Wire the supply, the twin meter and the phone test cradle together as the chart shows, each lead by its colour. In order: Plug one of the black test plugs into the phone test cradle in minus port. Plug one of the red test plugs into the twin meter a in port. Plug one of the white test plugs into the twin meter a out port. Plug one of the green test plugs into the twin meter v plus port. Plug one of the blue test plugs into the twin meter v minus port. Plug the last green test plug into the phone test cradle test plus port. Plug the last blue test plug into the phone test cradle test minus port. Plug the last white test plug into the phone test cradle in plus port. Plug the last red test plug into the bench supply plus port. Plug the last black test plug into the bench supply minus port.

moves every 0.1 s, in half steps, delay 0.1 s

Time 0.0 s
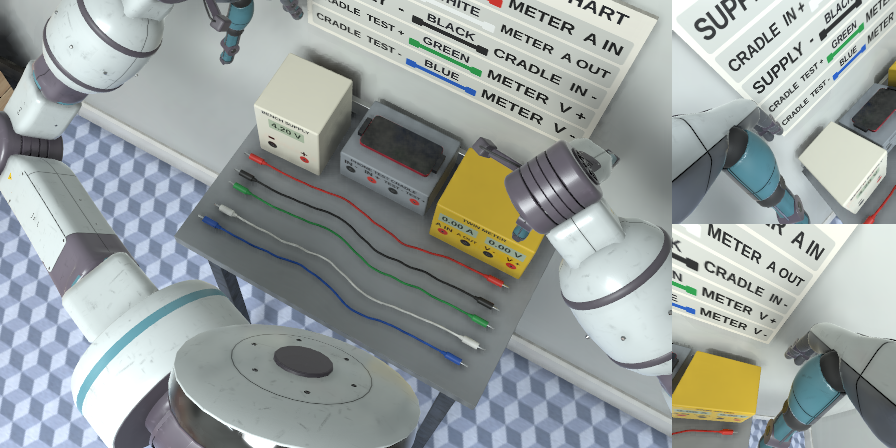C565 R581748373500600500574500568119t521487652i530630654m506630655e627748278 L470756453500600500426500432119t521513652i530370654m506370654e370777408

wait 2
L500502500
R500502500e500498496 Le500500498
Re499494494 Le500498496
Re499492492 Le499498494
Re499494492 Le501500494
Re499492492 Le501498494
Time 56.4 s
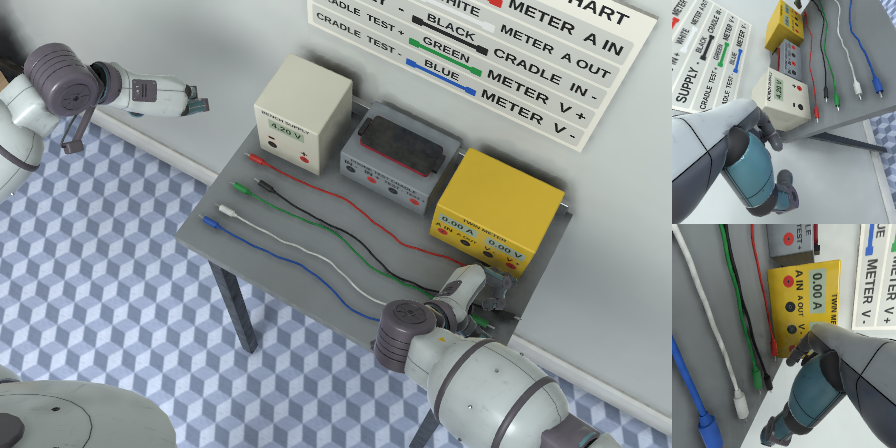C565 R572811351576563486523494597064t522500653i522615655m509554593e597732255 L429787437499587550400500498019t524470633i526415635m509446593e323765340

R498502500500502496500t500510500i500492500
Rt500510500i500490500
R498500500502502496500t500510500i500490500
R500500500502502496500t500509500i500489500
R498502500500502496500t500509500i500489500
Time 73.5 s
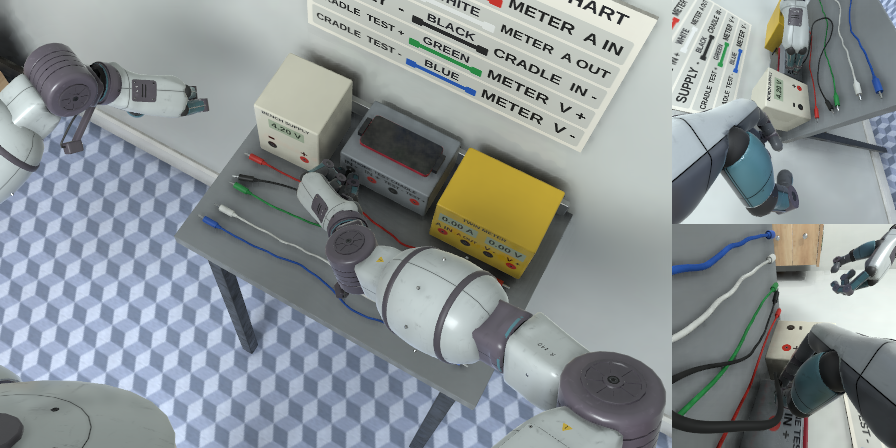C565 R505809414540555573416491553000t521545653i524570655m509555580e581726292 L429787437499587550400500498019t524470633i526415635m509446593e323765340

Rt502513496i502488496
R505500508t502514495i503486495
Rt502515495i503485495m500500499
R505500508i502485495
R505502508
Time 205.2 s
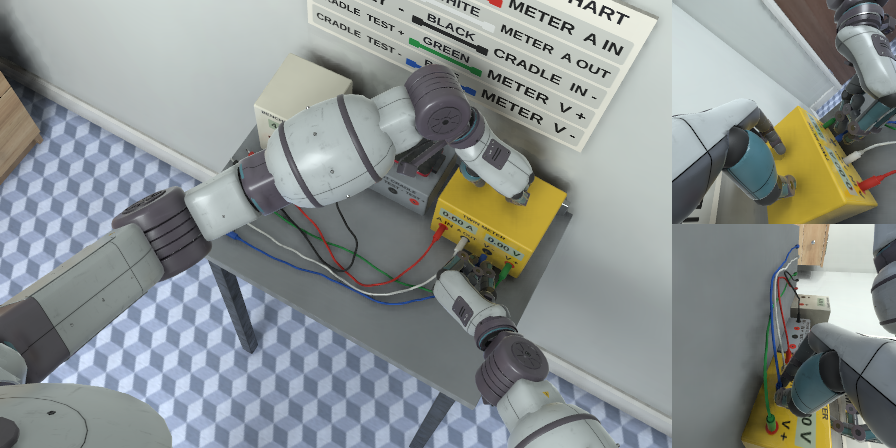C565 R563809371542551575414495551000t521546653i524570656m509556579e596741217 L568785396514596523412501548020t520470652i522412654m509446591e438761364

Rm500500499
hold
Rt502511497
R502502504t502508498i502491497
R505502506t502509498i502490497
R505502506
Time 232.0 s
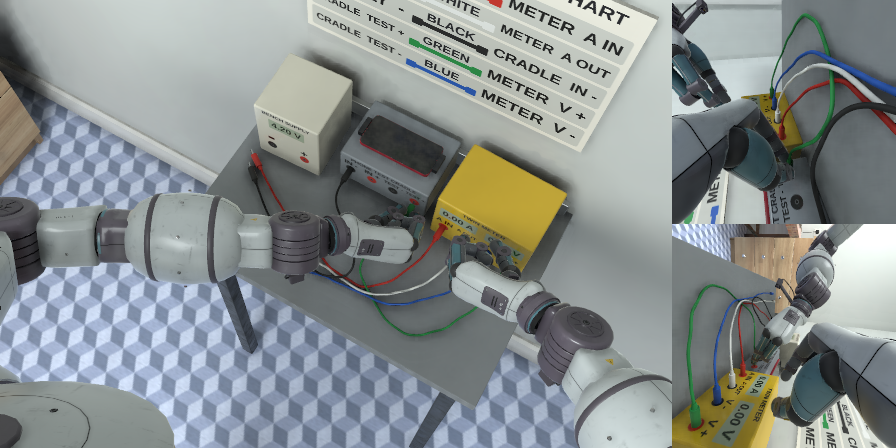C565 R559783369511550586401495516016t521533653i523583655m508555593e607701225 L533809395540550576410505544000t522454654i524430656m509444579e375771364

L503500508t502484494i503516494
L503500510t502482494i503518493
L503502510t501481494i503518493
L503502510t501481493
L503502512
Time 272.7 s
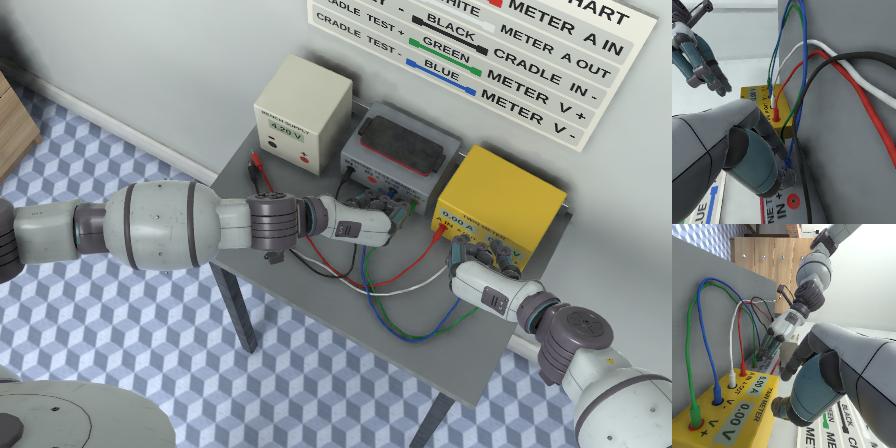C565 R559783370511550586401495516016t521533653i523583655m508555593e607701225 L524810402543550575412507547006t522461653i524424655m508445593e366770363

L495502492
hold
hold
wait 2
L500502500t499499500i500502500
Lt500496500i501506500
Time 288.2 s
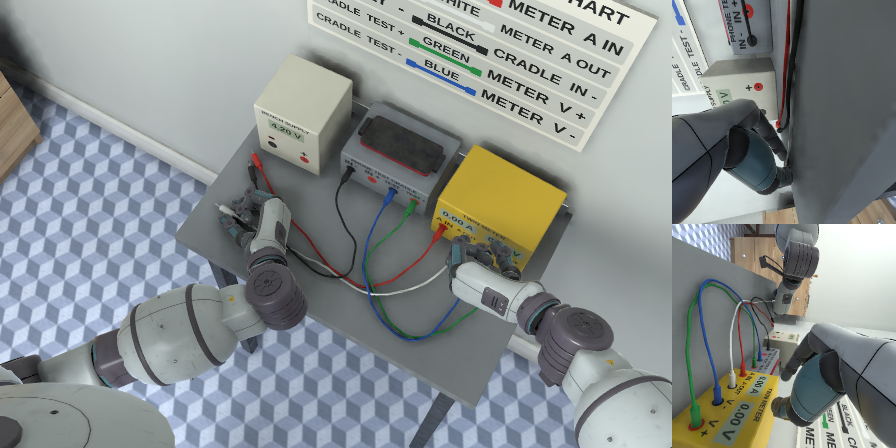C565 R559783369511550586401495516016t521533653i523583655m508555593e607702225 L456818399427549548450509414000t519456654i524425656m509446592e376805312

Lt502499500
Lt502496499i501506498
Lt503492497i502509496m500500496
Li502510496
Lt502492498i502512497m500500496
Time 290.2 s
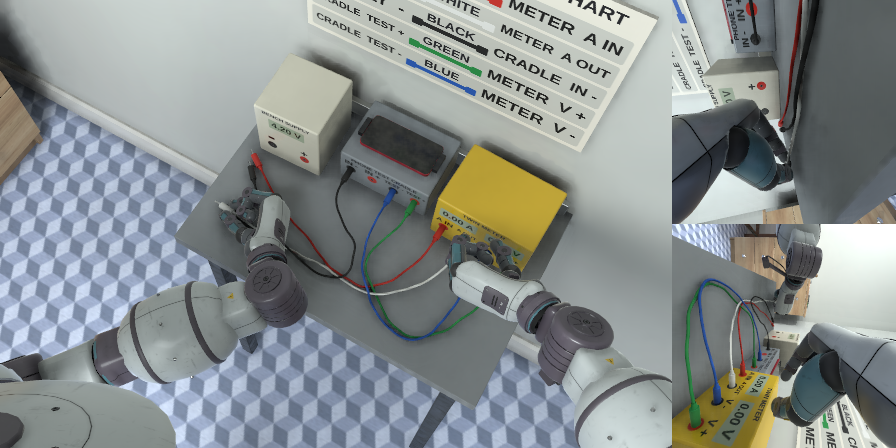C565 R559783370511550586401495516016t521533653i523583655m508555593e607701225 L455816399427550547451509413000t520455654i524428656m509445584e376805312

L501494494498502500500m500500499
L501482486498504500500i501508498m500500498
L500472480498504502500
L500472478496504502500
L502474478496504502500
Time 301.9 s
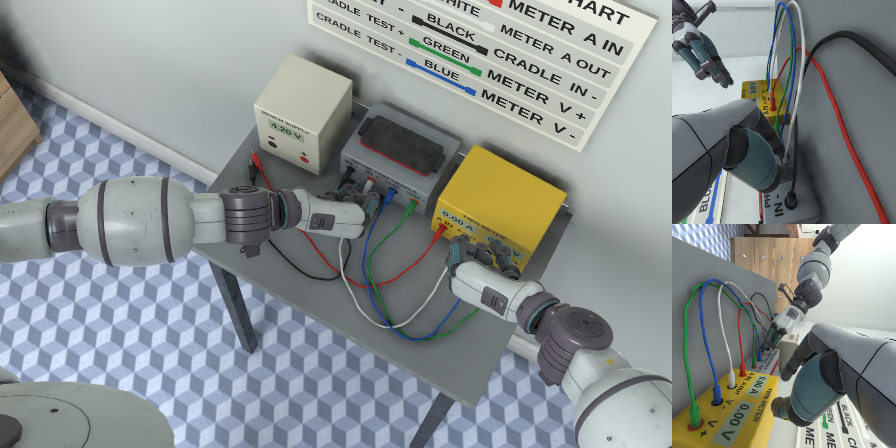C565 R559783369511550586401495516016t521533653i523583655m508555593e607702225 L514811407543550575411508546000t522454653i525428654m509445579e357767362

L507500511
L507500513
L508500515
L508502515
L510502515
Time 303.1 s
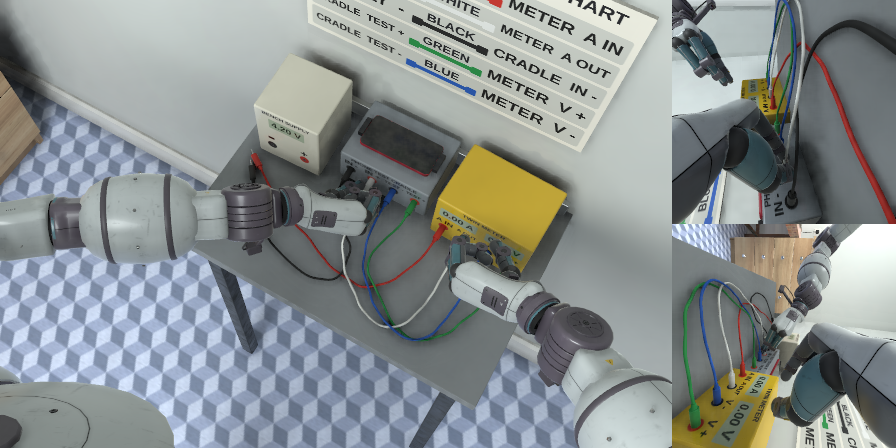C565 R559783369511550586401495516016t521533653i523583655m508555593e607702225 L515811408543550575411508546000t522455653i525429654m509445579e358767363

L500500498
L500500496
L497500494
hold
hold
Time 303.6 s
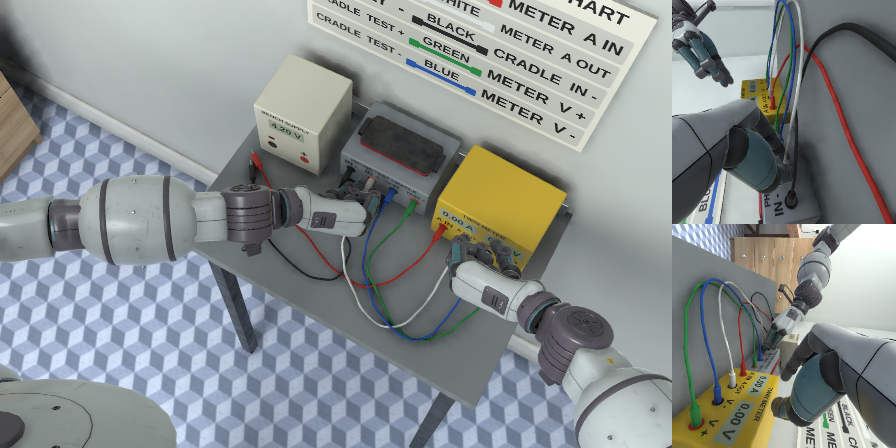C565 R559783370511550586401495516016t521533653i523583655m508555593e607702225 L514811407543549576411508546000t521455653i524429654m509445579e357767362

hold
hold
hold
L500500500
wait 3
L500500500
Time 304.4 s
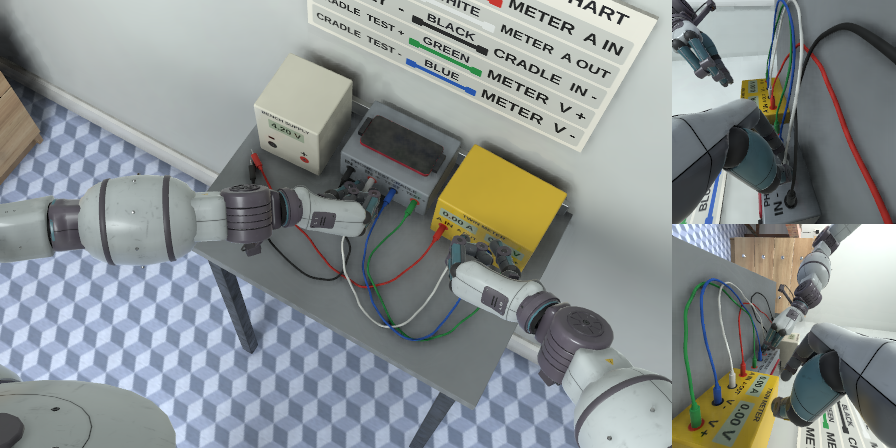C565 R559783369511550586401495516016t521533653i523583655m508555593e607702225 L514811408543549575411508546000t521455653i525429654m509445579e358767362

hold
Lt504482494
hold
Lt503487496i502511496
Lt500496499i500503499
Lt499500500i500499500
Lt500501500
hold
Lt500501500i500499500
Lt500502500i499498500
Lt500502500i499498500
Li500499500
Lt500502500i500499500m500500502
Lt501502500m500501509
Lm500501506
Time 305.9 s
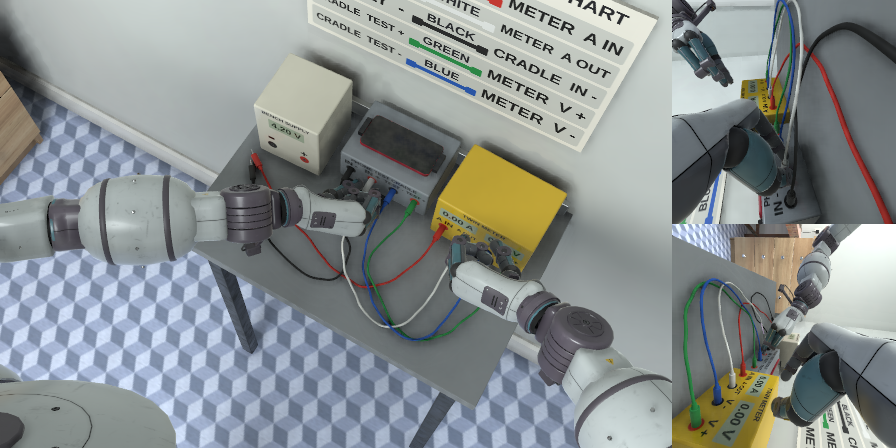C565 R559783370511550586401495516016t521533653i523583655m508555593e607702225 L514811408543549575411508546005t521459653i524424655m509445580e358767362

Li500499500
Lm500502505
hold
L500496498m500501504
L495482490m500499502
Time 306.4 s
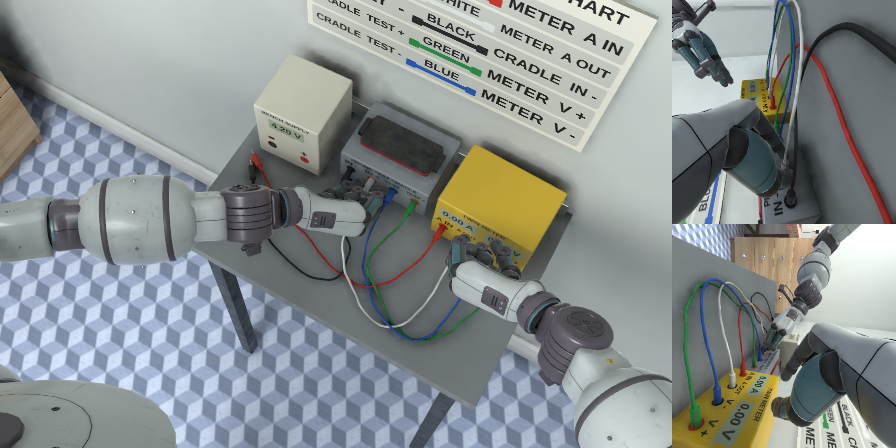C565 R559783370511550586401495516016t521533653i523583655m508555593e607702225 L514811407543549575411508546005t521460653i524423655m509448590e358767362

L490466483
L486460479500498502500m499499502
L480462476500494502500m499499501
L471464471500492502500m500499501
L463466469502492502500i500501500
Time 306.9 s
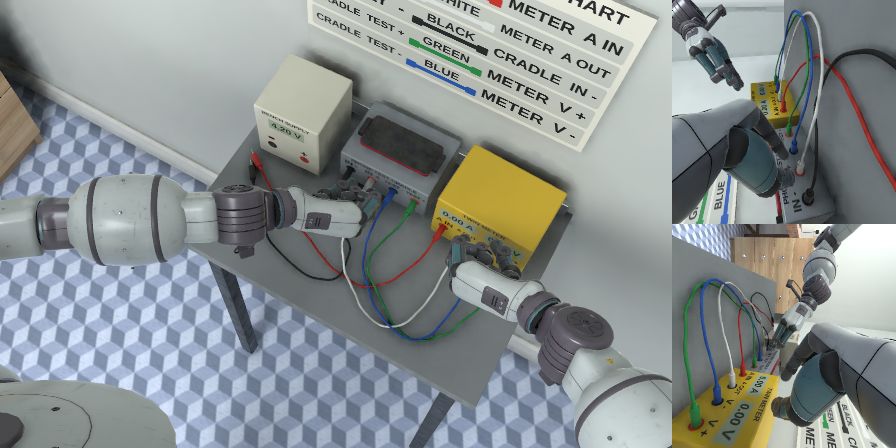C565 R559783370511550586401495516016t521533653i523583655m508555593e607702225 L511802402541550576410507543005t521460653i524423655m508446593e352766361

L459474476502488504500t500496499i500503499m500500499
L456488482500484502500t500499500i500501500m499500500
L449498493500480500500t500498500i500501500m499500500
L438504508502476500500t501494499i501506499m500500497
L430508519502474500500t500499500i500501500m501500500
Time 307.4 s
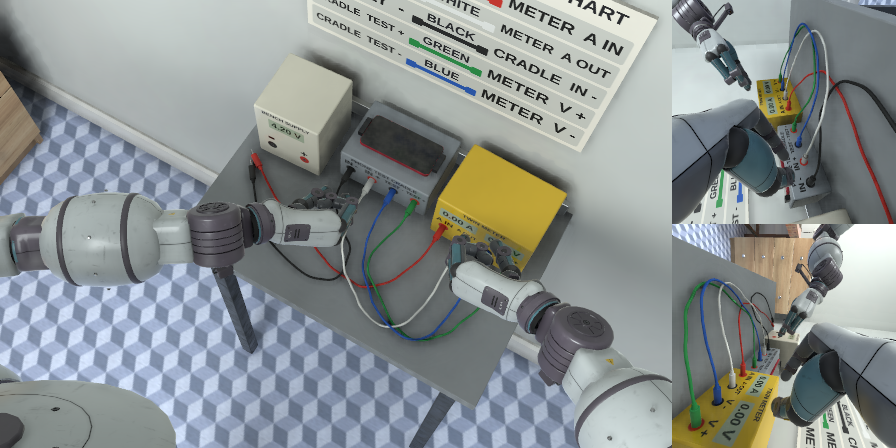C565 R559783369511550586401495516016t521533653i523583655m508555593e607702225 L498798398529550581405505531002t522458653i524425654m508446592e343770352

L424510524500472500500t500498500i500502500
L424512528500472500500t500493498i501506498m500500498
L431514529502474502500t500501500i500499500m500500501e469506467
L442516528502476502500t500496499i500504499m500500499
L452520527502478500500t499505502i499495502m500500502
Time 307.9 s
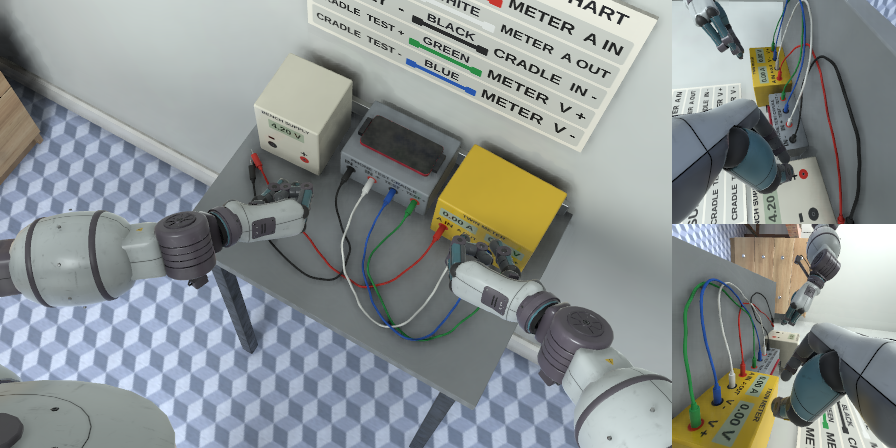C565 R559783369511550586401495516016t521533653i523583655m508555593e607701225 L478800405509550586400505508000t522453652i525430653m509446591e334772342

L458528524500482498500t500499500i500499500m500500501
L462532522500484498500t499504501i499496501
L466532521502484500500m500500501
L472534521502486500500t500503501
L476534520502486500500
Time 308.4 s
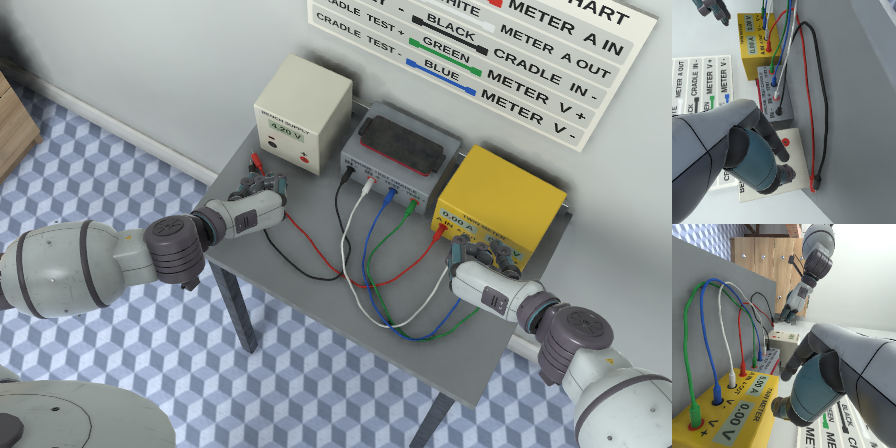C565 R559783369511550586401495516016t521533653i523583655m508555593e607702225 L466808411496550587401506492000t521456653i524427655m509446593e332776335

L479532516500488500500
L489518509
hold
hold
hold
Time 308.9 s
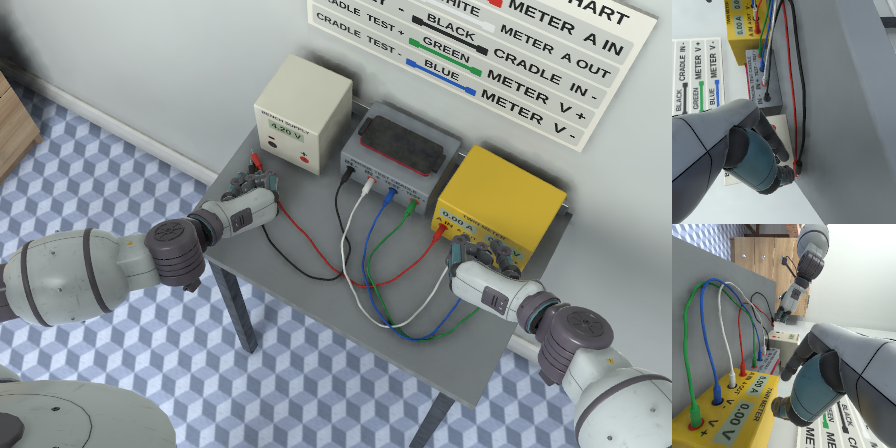C565 R559783369511550586401495516016t521533653i523583655m508555593e607702225 L463813414491550586401506486001t521457653i524426655m509446593e333779332

L500502500
L500504502
L500506504
L500508504
L502508502500500498500
L502508502
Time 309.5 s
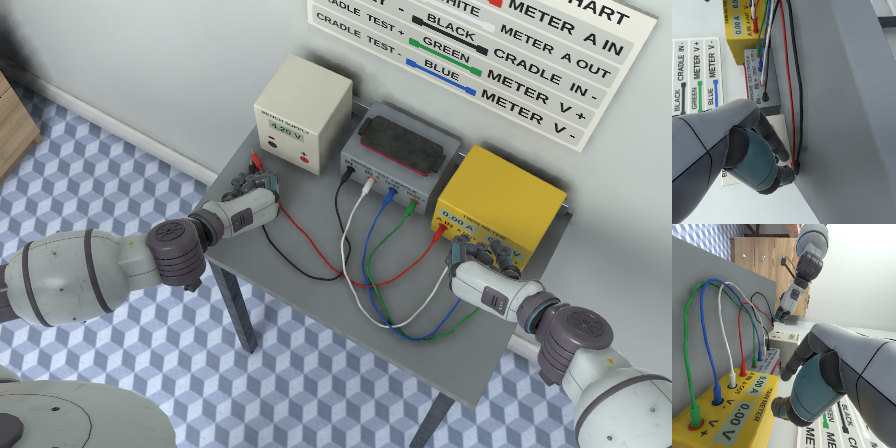C565 R559783370511550586401495516016t521533653i523583655m508555593e607702225 L463815415491550586401506486001t521457653i524426655m509446593e333779331

L500508502
L500508502
L500508500
L500508500
L500508500
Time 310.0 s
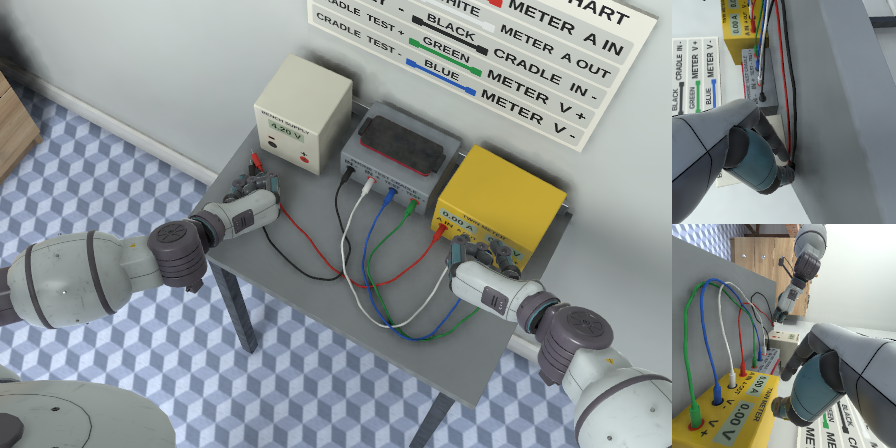C565 R559783370511550586401495516016t521533653i523583655m508555593e607702225 L463817415491550586401507486001t521457653i524426655m509446593e334780331

L500508500
L500508500
L500508500
L500508500
L500508500e500500504
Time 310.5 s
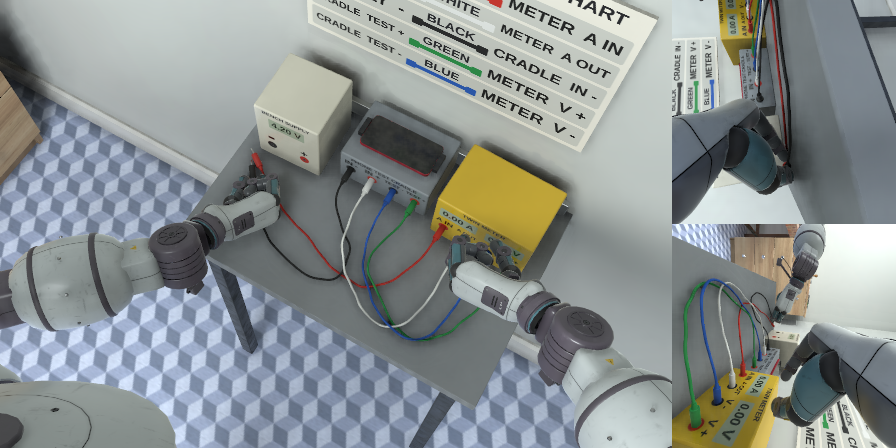C565 R559783369511550586401495516016t521533653i523583655m508555593e607702225 L463818415491550586401507486001t520457653i524426655m509446593e334781330

L500500502500500500500
L500500500t502500500
hold
Li500501501
Lt502500500
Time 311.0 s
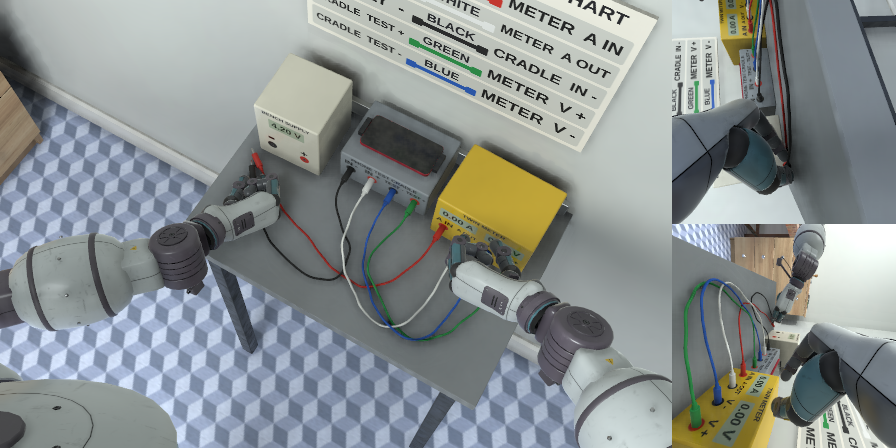C565 R559783370511550586401495516016t521533653i523583655m508555593e607702225 L463818415491549587401507486001t520457653i524426655m509446593e334781330

Li500501500
Lt502500500
Lt502499500i501504500
L500502500t501495500i501506500
Li501507500
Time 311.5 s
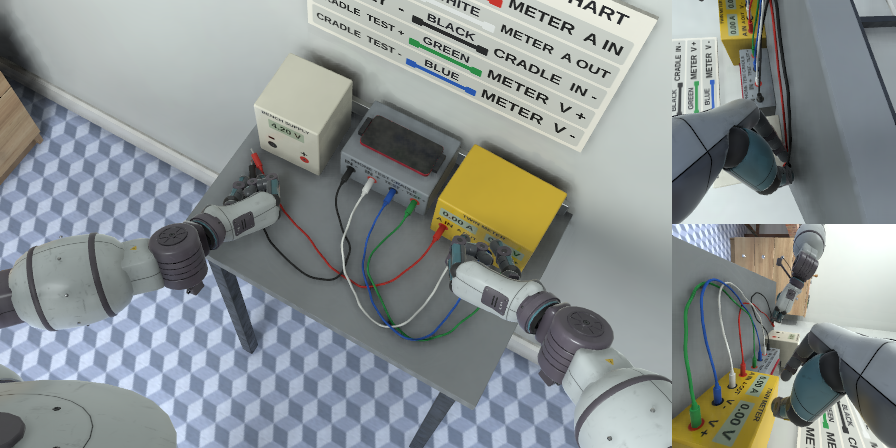C565 R559783369511550586401495516016t521533653i523583655m508555593e607702225 L463818415491549587401507486000t521457653i524428656m509446593e334781330

Lt500495500i501509499
Li501509498
Lt501496499m500500499
Lt501492498i501509497m500500496
hold
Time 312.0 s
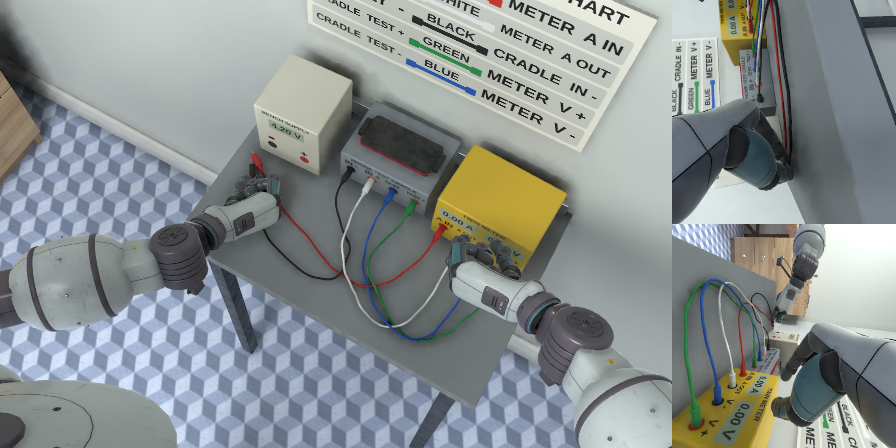C565 R559783369511550586401495516016t521533653i523583655m508555593e607702225 L463818415491549587401508486000t521454654i525433656m509446592e334781330

L498500500t501493498m500500496
L496498496m500500496
L493498491
L489498487t501495499i501508498m500500497
L486500483
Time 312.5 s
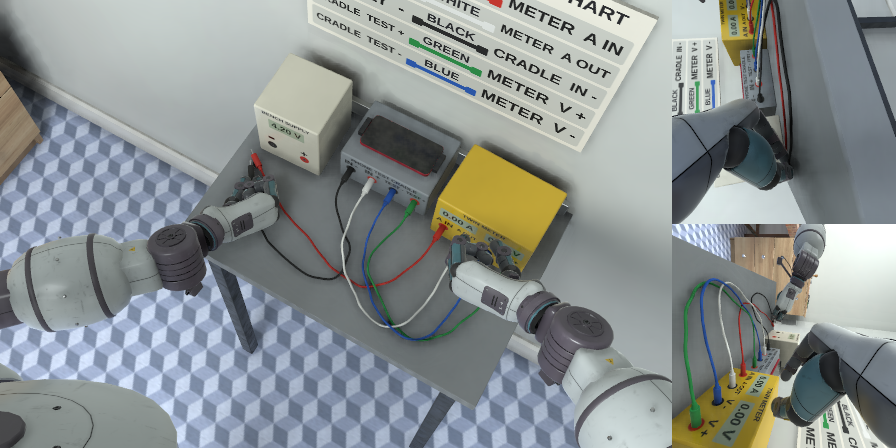C565 R559783370511550586401495516016t521533653i523583655m508555593e607702225 L462818414491550586401507486000t521453654i525433656m509446586e332780329

L486500481
L488500481
L488500483
L488502483
L488500483500498500500
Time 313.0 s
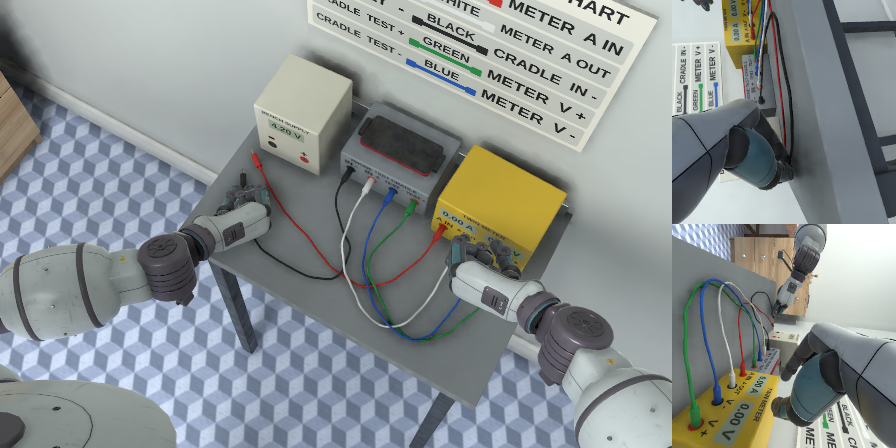C565 R559783370511550586401495516016t521533653i523583655m508555593e607702225 L459818409491550586401507486000t521454654i525434656m509446585e328779326

L493500489
hold
hold
L500500500
hold
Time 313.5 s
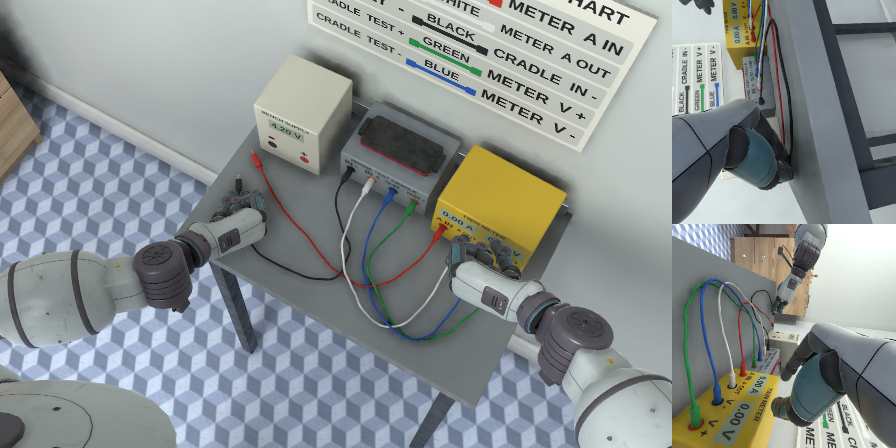C565 R559783369511550586401495516016t521533653i523583655m508555593e607702225 L458818407491550586401507485000t521454654i525434656m509446585e328780325

R494496503 Li501506498m500500501
R483488510496498500500 Lt500497498i500501499m500500504
R472482517494498501500 Lt500496499i500500499m500500507
R466480523494498499500 Lt500499499i499493500m500500507
R462484524494498499500 L500500500t501503499i499487500
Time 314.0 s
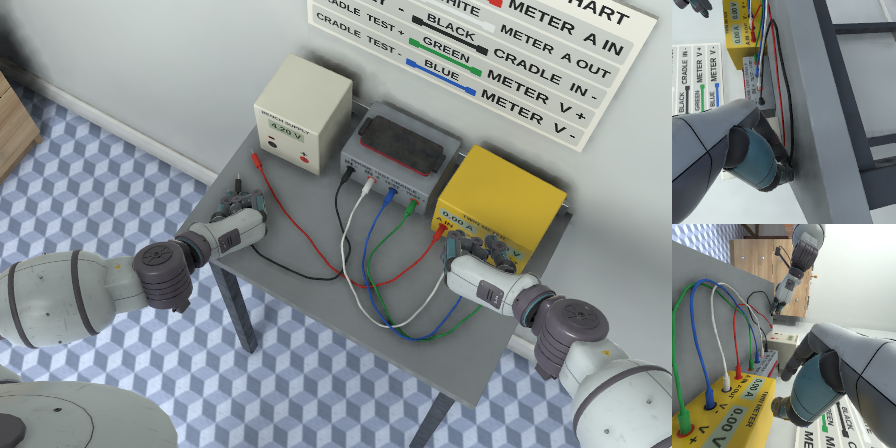C565 R555781372510552585401495515016t521533653i523583655m508555593e607697230 L458817407491549586401507485000t521456654i525435655m509446590e328780325

R464480526494498501500 L500492500t501505499i498485499
R462480526492498501500i500501500 L500486500i499492499
R461478530492498501500 L500484502t500502500i500499500
R457480532492496501500t500499500i499502500 L502486502498500500500i500503500
R455484535490496499500 L502488502
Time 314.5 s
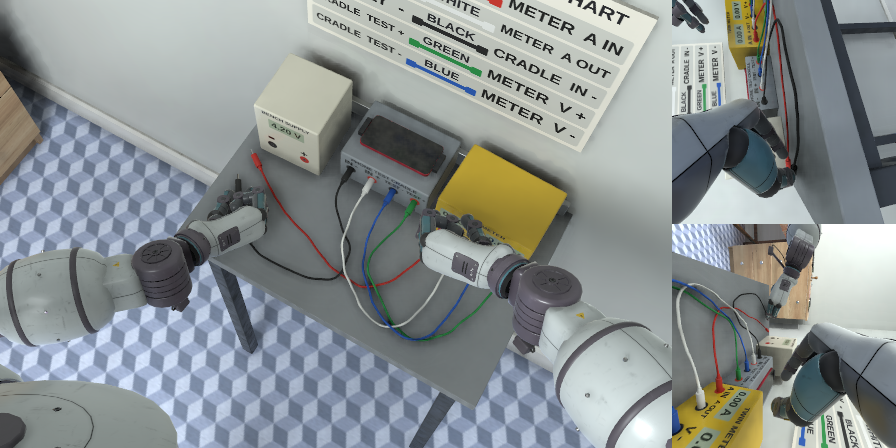C565 R545775379508557581401496513016t521533653i523584655m508555593e606688244 L458815407490550586401507485006t522460653i524422655m509446593e328779326

R454484539490498499500t500498500 L504490502500498502500
R450486541490498499500i500501500 L504492504500494502500
R448490541490498499500t500498500i500502499 L507494507500492500500
R448490545490498499500 L509494511500490498500
R449492551490498501500t500498500 L512496515500490500500
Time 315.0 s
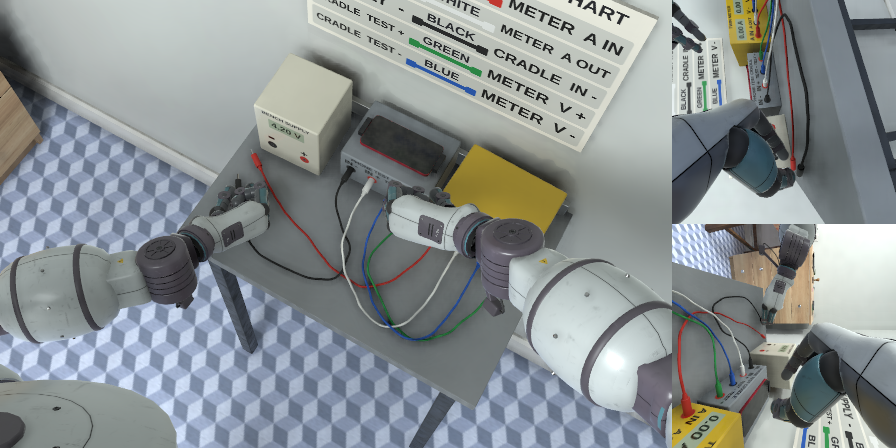C565 R531772389507564576401498511020t521530653i523586654m508555593e599675265 L459813408486550586402507481005t522460653i524424655m509446593e331781327

R449494553490496501500i499502500 L514496519500490500500
R449496553490496499500t500498500 L516496523500490500500
R449494555490498499500 L516498525500488500500
R449494557490498499500t501498500i500502500 L516498523500490500500
R449496557490498499500 L514498521500490500500
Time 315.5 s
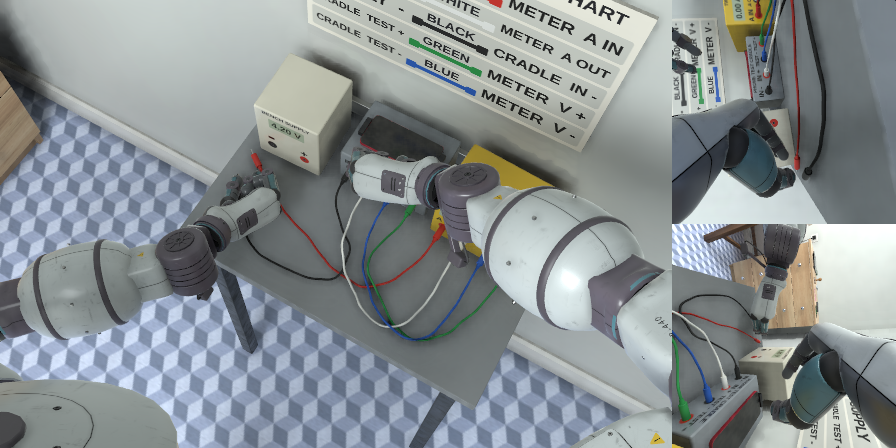C565 R518771403505571570400499509023t521528653i522588654m508555593e587665288 L462812414478550584405507471005t522460653i524424655m509446593e341787328

R452494559490498499500t500498500i500502500 L514498521500490500500
R453496557490498499500 L512502519500490500500
R455496553490498499500 L508502517500492500500
R459498548492498499500 L506502518500494500500
R460500546494500501500 L506504516500494500500
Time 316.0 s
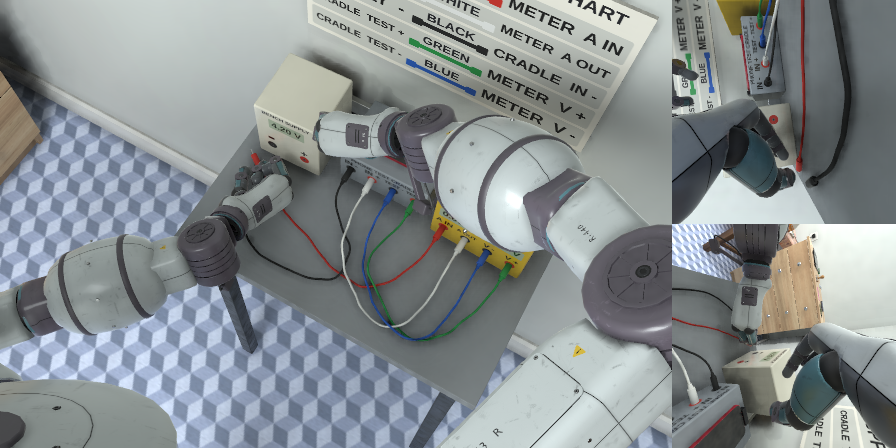C565 R505770418504578563400500507026t521526653i522590654m508555593e569657307 L465812419471550582407507463005t522460653i524424655m509446593e349790329

R462506542496500500500 L504506516500494500500
R464508542496500500500 L504504516500494500500
R466510540 L503504514500494500500
R467512535498500500500 L501506514500496500500
R471512533498500500500 L499506514500496500500
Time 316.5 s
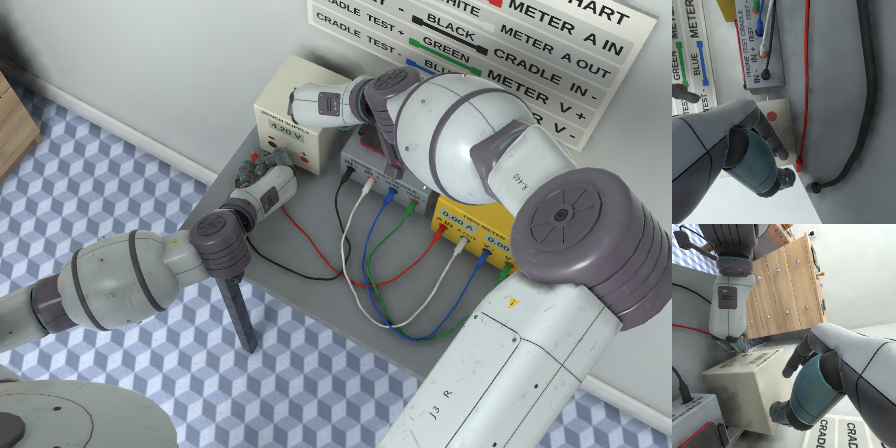C565 R495773429504580560400500506026t521526653i522590654m508555593e556659318 L466813423466550580410506458005t522460653i524424655m509446593e354792329

R473510533496500500500e467514529 L501504510
R473512531 L500502504500498500500e502496504
R476512524498500500500e478520520
R487500515 L500496502
hold
